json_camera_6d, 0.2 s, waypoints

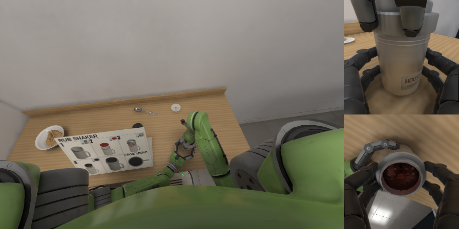R 104 154 693, 0 50 86, 79 -53 31, 71, tips 19 -44 146, 18 43 146, -18 42 146, -18 -44 146. L 99 196 754, 60 -64 47, 80 52 -30, 68, tips 19 41 146, 18 -43 146, -18 -43 146, -18 41 146. Base. Head -8 60. Camera 799, 0 -50 -87
{"right": {"position": [0.104, 0.154, 0.693], "rotation": [-0.618, -0.681, 0.394, 0.786, -0.533, 0.312], "gripper": 0.071, "thumb": [0.019, -0.044, 0.146], "index": [0.018, 0.043, 0.146], "middle": [-0.018, 0.042, 0.146], "ring": [-0.018, -0.044, 0.146]}, "left": {"position": [0.099, 0.196, 0.754], "rotation": [0.053, -0.559, -0.827, 0.797, 0.523, -0.302], "gripper": 0.068, "thumb": [0.019, 0.041, 0.146], "index": [0.018, -0.043, 0.146], "middle": [-0.018, -0.043, 0.146], "ring": [-0.018, 0.041, 0.146]}, "base": [0.000, 0.000, 0.000], "head": [-0.140, 1.048]}

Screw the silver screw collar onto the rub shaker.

{"right": {"position": [0.104, 0.156, 0.695], "rotation": [-0.618, -0.681, 0.394, 0.786, -0.533, 0.312], "gripper": 0.056, "thumb": [0.018, -0.010, 0.138], "index": [0.020, -0.007, 0.128], "middle": [-0.016, -0.008, 0.128], "ring": [-0.016, 0.007, 0.128]}, "left": {"position": [0.099, 0.195, 0.754], "rotation": [0.052, -0.560, -0.827, 0.797, 0.522, -0.303], "gripper": 0.053, "thumb": [0.019, 0.007, 0.137], "index": [0.018, 0.008, 0.129], "middle": [-0.018, 0.007, 0.130], "ring": [-0.018, -0.007, 0.129]}, "base": [0.000, 0.000, 0.000], "head": [-0.140, 1.048]}
